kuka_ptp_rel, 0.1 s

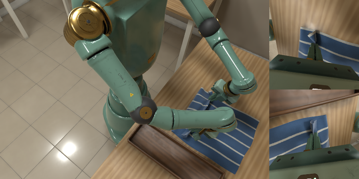R joints 56 12 -67 57 106 -119 -9, 454 -113 36, -34 0 -94, -94 0 34, 2. L joints 52 4 -54 52 97 -127 -8, 456 85 36, -34 1 -94, 94 -1 -34, 2. Torso joints 447. Base. Camera 452 -533 878, -33 43 -84, 80 60 0

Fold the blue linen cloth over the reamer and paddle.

R: PTP_REL {A1 0.00, A2 -0.25, A3 0.10, A4 -0.76, A5 -0.34, A6 0.29, A7 -0.66}
R: GRIP(2.9)
L: PTP_REL {A1 0.10, A2 -0.37, A3 0.01, A4 -0.82, A5 -0.53, A6 0.55, A7 -0.66}
L: GRIP(2.9)
